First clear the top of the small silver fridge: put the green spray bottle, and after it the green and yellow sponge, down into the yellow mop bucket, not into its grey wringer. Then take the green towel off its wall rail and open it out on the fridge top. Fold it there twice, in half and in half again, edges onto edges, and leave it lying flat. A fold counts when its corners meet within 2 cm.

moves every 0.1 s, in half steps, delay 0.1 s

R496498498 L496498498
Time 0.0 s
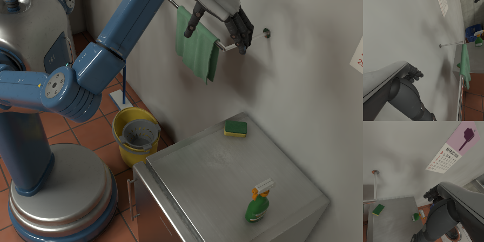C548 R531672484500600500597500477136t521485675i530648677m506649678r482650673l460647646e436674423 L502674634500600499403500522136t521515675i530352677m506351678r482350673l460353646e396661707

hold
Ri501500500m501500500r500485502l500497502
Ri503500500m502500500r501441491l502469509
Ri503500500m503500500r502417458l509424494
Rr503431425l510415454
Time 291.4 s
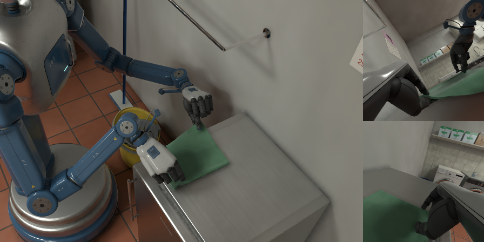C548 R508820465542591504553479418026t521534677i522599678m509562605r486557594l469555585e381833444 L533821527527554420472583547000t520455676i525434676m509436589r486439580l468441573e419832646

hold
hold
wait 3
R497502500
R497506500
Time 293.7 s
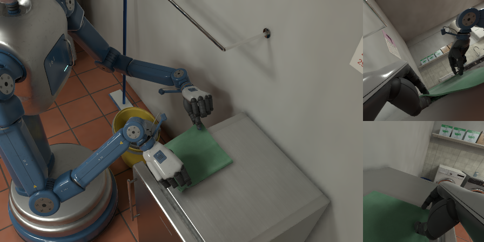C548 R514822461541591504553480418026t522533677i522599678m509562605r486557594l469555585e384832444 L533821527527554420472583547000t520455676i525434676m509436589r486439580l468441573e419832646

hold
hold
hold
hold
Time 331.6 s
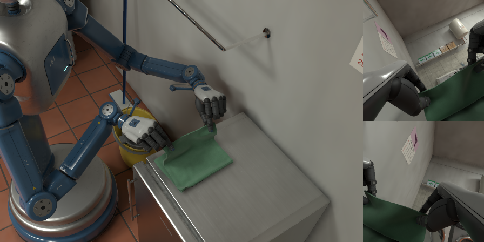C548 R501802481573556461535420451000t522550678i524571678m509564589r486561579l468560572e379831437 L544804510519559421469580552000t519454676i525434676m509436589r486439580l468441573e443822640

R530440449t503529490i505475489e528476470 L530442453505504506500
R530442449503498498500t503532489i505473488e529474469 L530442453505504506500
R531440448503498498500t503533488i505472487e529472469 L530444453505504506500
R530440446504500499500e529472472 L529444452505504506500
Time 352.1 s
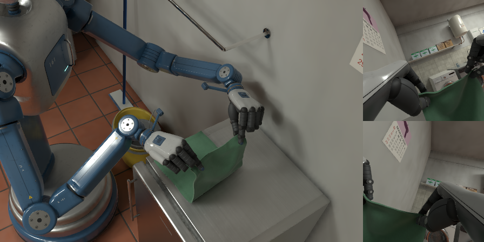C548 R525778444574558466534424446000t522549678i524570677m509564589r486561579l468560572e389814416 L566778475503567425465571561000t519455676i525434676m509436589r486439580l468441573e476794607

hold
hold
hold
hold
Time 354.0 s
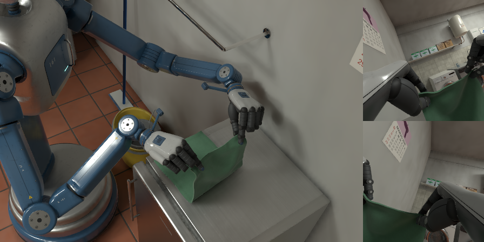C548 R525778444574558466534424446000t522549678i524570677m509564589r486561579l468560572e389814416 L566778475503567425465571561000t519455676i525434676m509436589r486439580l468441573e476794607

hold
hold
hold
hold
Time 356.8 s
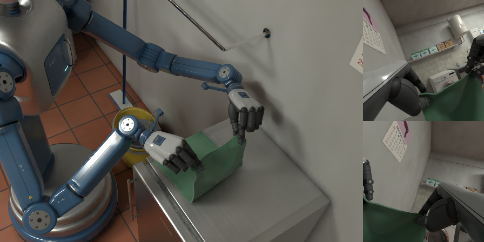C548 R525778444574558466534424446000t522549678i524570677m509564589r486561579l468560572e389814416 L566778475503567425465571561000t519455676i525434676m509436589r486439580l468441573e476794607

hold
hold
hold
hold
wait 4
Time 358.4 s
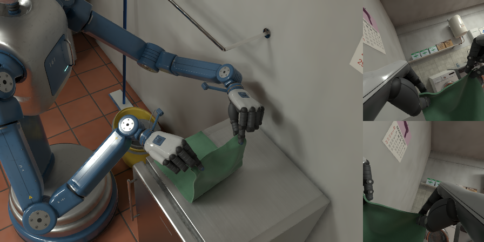C548 R525778444574558466534424446000t522549678i524570677m509564589r486561579l468560572e389814416 L566778475503567425465571561000t519455676i525434676m509436589r486439580l468441573e476794607

hold
hold
hold
hold
hold
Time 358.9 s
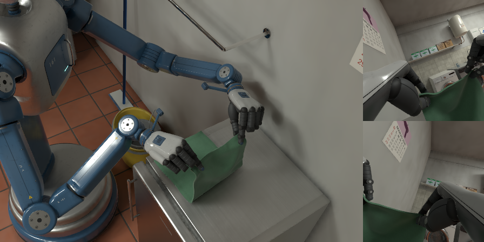C548 R525778444574558466534424446000t522549678i524570677m509564589r486561579l468560572e389814416 L566778475503567425465571561000t519455676i525434676m509436589r486439580l468441573e476794607

hold
hold
hold
hold
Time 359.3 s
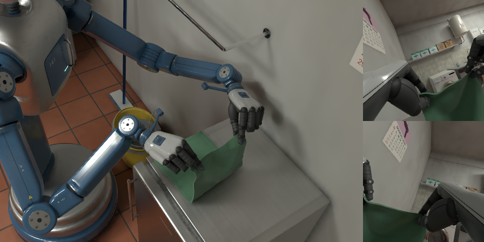C548 R525778444574558466534424446000t522549678i524570677m509564589r486561579l468560572e389814416 L566778475503567425465571561000t519455676i525434676m509436589r486439580l468441573e476794607

hold
hold
hold
hold
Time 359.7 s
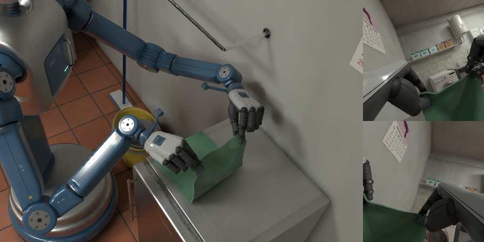C548 R525778444574558466534424446000t522549678i524570677m509564589r486561579l468560572e389814416 L566778475503567425465571561000t519455676i525434676m509436589r486439580l468441573e476794607

hold
hold
hold
hold
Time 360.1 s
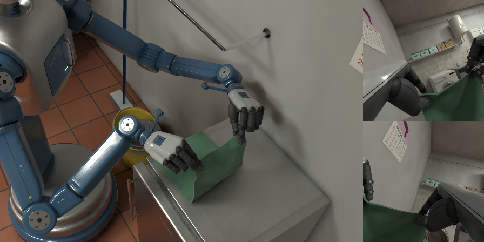C548 R525778444574558466534424446000t522549678i524570677m509564589r486561579l468560572e389814416 L566778475503567425465571561000t519455676i525434676m509436589r486439580l468441573e476794607

hold
hold
hold
hold
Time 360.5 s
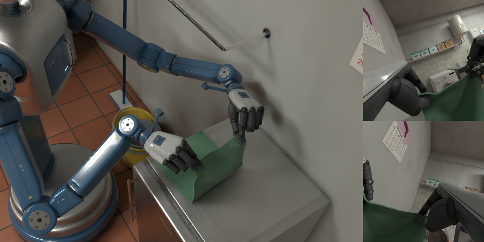C548 R525778444574558466534424446000t522549678i524570677m509564589r486561579l468560572e389814416 L566778475503567425465571561000t519455676i525434676m509436589r486439580l468441573e476794607

hold
hold
hold
hold
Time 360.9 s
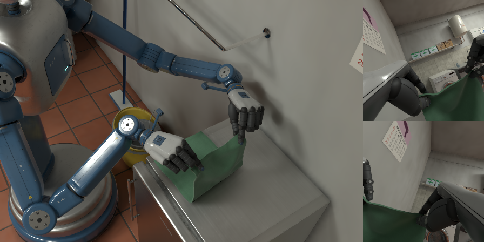C548 R525778444574558466534424446000t522549678i524570677m509564589r486561579l468560572e389814416 L566778475503567425465571561000t519455676i525434676m509436589r486439580l468441573e476794607

hold
hold
hold
hold
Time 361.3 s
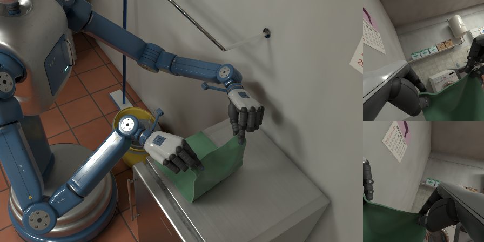C548 R525778444574558466534424446000t522549678i524570677m509564589r486561579l468560572e389814416 L566778475503567425465571561000t519455676i525434676m509436589r486439580l468441573e476794607

hold
hold
hold
hold
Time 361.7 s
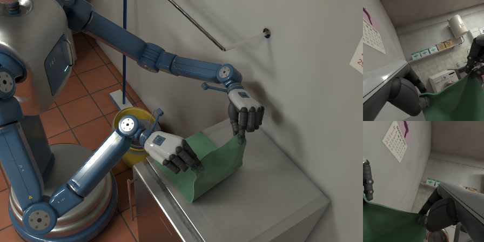C548 R525778444574558466534424446000t522549678i524570677m509564589r486561579l468560572e389814416 L566778475503567425465571561000t519455676i525434676m509436589r486439580l468441573e476794607

hold
hold
hold
hold
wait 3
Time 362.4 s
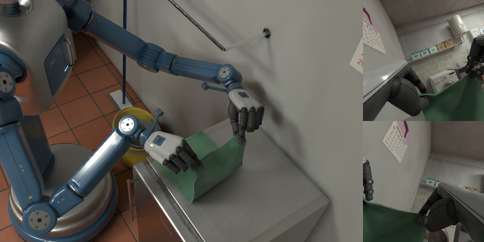C548 R525778444574558466534424446000t522549678i524570677m509564589r486561579l468560572e389814416 L566778475503567425465571561000t519455676i525434676m509436589r486439580l468441573e476794607

hold
hold
hold
hold
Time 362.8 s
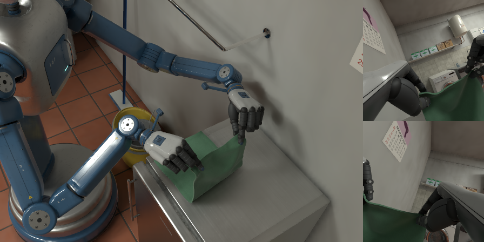C548 R525778444574558466534424446000t522549678i524570677m509564589r486561579l468560572e389814416 L566778475503567425465571561000t519455676i525434676m509436589r486439580l468441573e476794607

hold
hold
R496496505 L496496505
R487492517 L487494517
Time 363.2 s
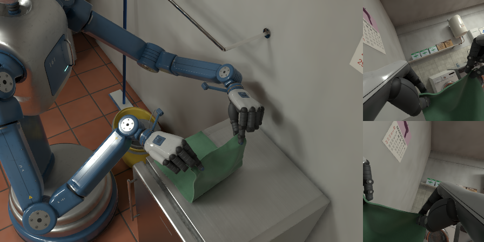C548 R525778444574558466534424446000t522549678i524570677m509564589r486561579l468560572e389814416 L566778475503567425465571561000t519455676i525434676m509436589r486439580l468441573e476794607

R478490531 L478492531
R469492542 L470496541
R467502546498500501500t501521494i503486495 L469504542499498498500
R467520543500500503500t501523492i503483493e496516518 L467522543
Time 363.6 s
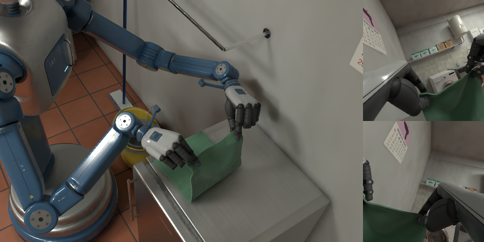C548 R522777448574558466534423446000t522549678i524570677m509564589r486561579l468560572e389816419 L563777480504567425464571561000t519455676i525434676m509436589r486439580l468441573e475796612

R469538542498500504500t501526492i503480492e487518517 L467538543499496498500
R469546542499500506500t502528490i504477490e481520518 L467548543498496497500
R469548542t501530489i501474488e479522522 L466550542498496497500
R468548541501500504500t500527491i498478490e478522521 L468550541498496497500
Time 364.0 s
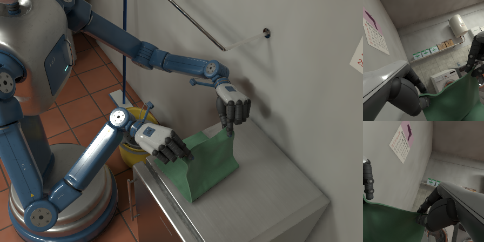C548 R515784457573559466536424446000t524551678i530570678m509564589r486561579l468560572e386820422 L556784488508566425464572560000t519455676i525434676m509436589r486439580l468441573e468804622

R468548541501498504500t503529489i504474488 L468548541499496498500
R469548539499498506500t503527490i504475489 L468548541499496498500e458532540
R469548539t502519494i503482493m500501499 L466548539499496498500e456530539
R470550541499500506500t503517495i503484494 L466550539498496497500e451532535
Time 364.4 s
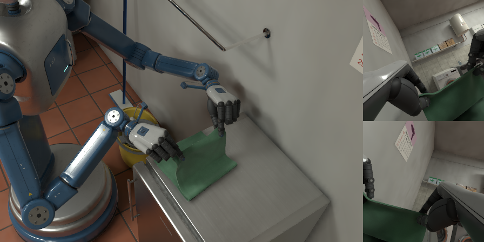C548 R509794465572561466539425447000t520552677i524572678m509564589r486561579l468560572e381824426 L550794497512565425463573557000t519455676i525434676m509436589r486439580l468441573e458812631

R469548539t502516495i502485494 L466550539498496497500
R468546541501500504500t502519494i503482493 L468550541498496497500
R468548541501498504500t503516495i503485494e480516520 L466548539499496498500
R469548539499498506500m500499501e481514518 L466548539499496498500
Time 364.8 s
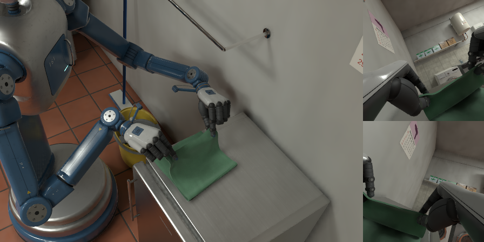C548 R503804473570562466541425447000t520552677i524572678m509565588r486561579l468560572e375829431 L544805505517563424463575555000t519455676i525434676m509436589r486439580l468441573e447819639

R470546537t503518495i503483494e482514520 L468548538499496498500
R473540534500500503500t502516495i502484494e484514522 L472540533499496498500
R477534529500500503500 L475534528499498498500
R482526523t502519494i502484494 L479526522
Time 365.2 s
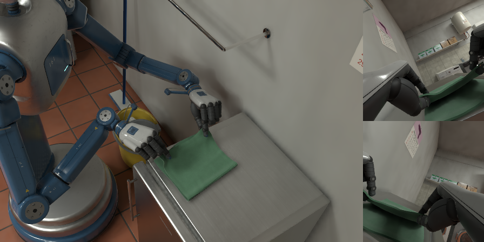C548 R497814481569564466543426448000t520551678i524571678m509564589r486561579l468560572e371832435 L538814513520562424462576553000t519455676i525434676m509436589r486439580l468441573e436824646

R482524520t502518495i502487495 L482522520
R483520517501500502500 L486518518
R485516516 L487516517
R488510511 L490512510
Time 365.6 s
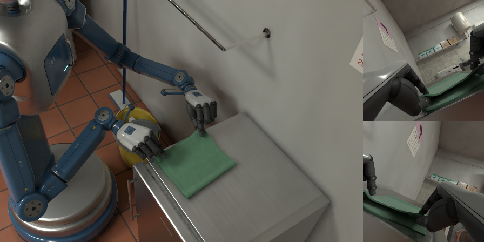C548 R493819485568565466543427448000t520550678i524570677m509564589r486561579l468560572e368834438 L535819517521562424463577552000t519455676i525434676m509436589r486439580l468441573e431826648

hold
hold
hold
R500498500
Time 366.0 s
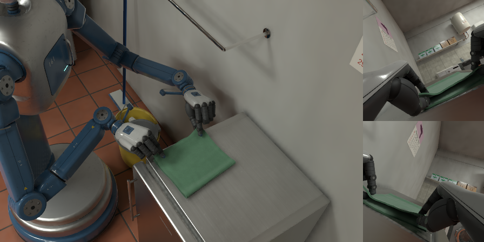C548 R492821487568565466544427448000t520550678i524570677m509564589r486561579l468560572e367834439 L534821518521562424463577552000t519455676i525434676m509436589r486439580l468441573e429826649

hold
hold
R499498498
hold
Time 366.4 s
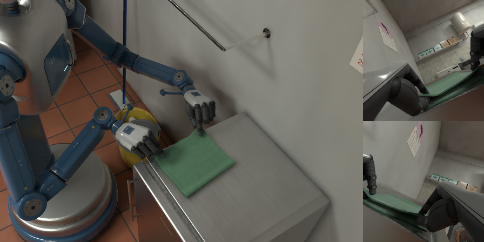C548 R492821487568565466544427448000t520550678i524570677m509564589r486561579l468560572e367834439 L534821518520562424462577552000t519455676i525434676m509436589r486439580l468441573e429826649

hold
hold
hold
hold
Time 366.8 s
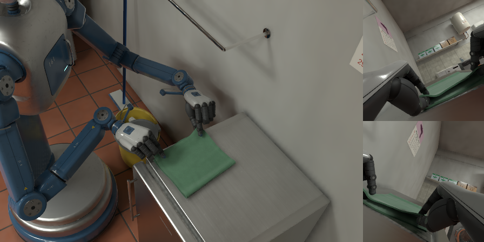C548 R492821487568565466544427448000t520550678i524570677m509564589r486561579l468560572e367834439 L534821518520562424462577552000t519455676i525434676m509436589r486439580l468441573e429826649

hold
hold
hold
hold
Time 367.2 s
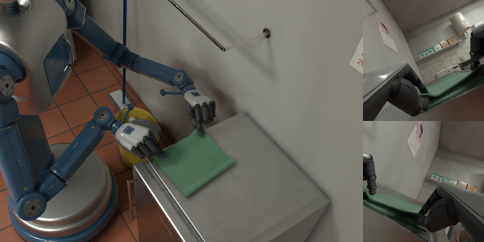C548 R492821487568565466544427448000t520550678i524570677m509564589r486561579l468560572e367834439 L534821518520562424462577552000t519455676i525434676m509436589r486439580l468441573e429826649

hold
hold
hold
hold
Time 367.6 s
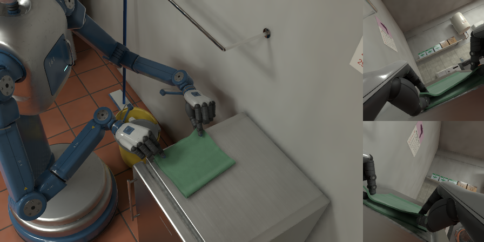C548 R492821487568565466544427448000t520550678i524570677m509564589r486561579l468560572e367834439 L534821518520562424462577552000t519455676i525434676m509436589r486439580l468441573e429826649

hold
hold
hold
hold
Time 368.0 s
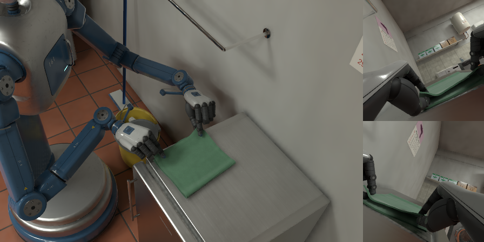C548 R492821487568565466544427448000t520550678i524570677m509564589r486561579l468560572e367834439 L534821518520562424462577552000t519455676i525434676m509436589r486439580l468441573e429826649

hold
hold
hold
hold
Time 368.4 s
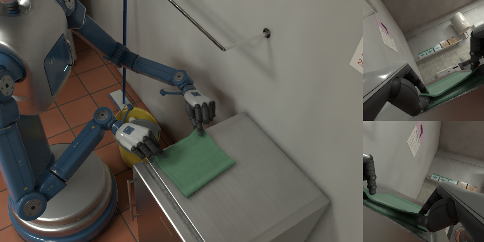C548 R492821487568565466544427448000t520550678i524570677m509564589r486561579l468560572e367834439 L534821518520562424462577552000t519454676i525434676m509436589r486439580l468441573e429826649

hold
hold
hold
hold
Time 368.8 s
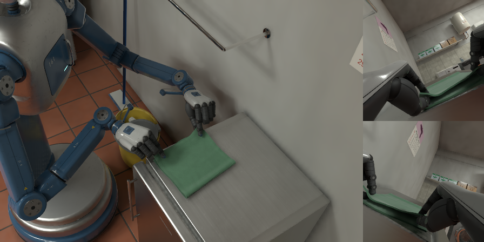C548 R492821487568565466544427448000t520550678i524570677m509564589r486561579l468560572e367834439 L534821518520562424462577552000t519455676i525434676m509436589r486439580l468441573e429826649

hold
hold
hold
hold
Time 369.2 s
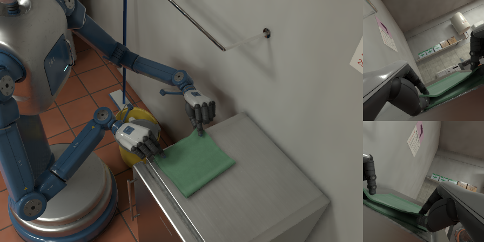C548 R492821487568565466544427448000t520550678i524570677m509564589r486561579l468560572e367834439 L534821518520562424462577552000t519454676i525434676m509436589r486439580l468441573e429826649

hold
hold
hold
hold
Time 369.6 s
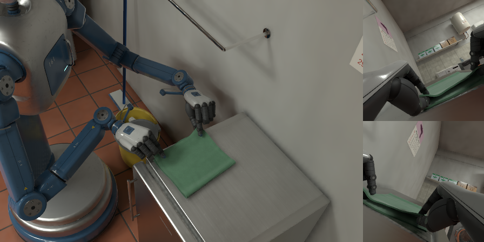C548 R492821487568565466544427448000t520550678i524570677m509564589r486561579l468560572e367834439 L534821518520562424462577552000t519454676i525434676m509436589r486439580l468441573e429826649

hold
hold
hold
hold
